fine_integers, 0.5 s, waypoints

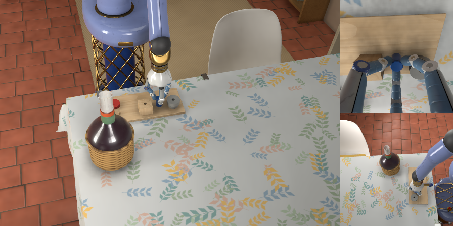R 432 152 50, 0 0 -100, 42 91 0, 19, tips 0 -17 146, 15 9 146, -15 8 145. Camera 1500 37 1084, -69 10 -72, 11 99 3
43227,15170,4952,-6725,-30683,-14,1861,0,-1665,14607,1528,908,14596,-1530,847,14524

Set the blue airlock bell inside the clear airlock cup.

43234,15180,5823,-6725,-30683,-14,361,0,-632,14159,358,193,13983,-472,241,14002
